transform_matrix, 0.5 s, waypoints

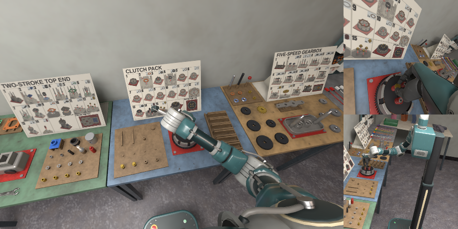R 506 -143 902, 1 0 -100, 70 -71 1, 2, tips 15 34 124, 16 58 126, 7 45 63, -10 43 56, -22 42 51. Base. Head -11 53. Camera 126 -16 1528, 59 -11 -80, -19 -98 0
matrix: 0.709 0.705 0.008 0.506 0.705 -0.709 -0.005 -0.143 0.002 0.009 -1.000 0.902; gripper: 0.002; thumb: 0.015 0.034 0.124; index: 0.016 0.058 0.126; middle: 0.007 0.045 0.063; ring: -0.010 0.043 0.056; little: -0.022 0.042 0.051
base: 0.000 0.000 0.000
head: -0.192 0.924

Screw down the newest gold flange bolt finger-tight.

matrix: -0.231 0.973 0.009 0.505 0.973 0.231 -0.010 -0.142 -0.012 0.006 -1.000 0.902; gripper: 0.011; thumb: 0.014 0.028 0.125; index: 0.015 0.064 0.126; middle: 0.007 0.045 0.067; ring: -0.010 0.041 0.059; little: -0.022 0.040 0.055
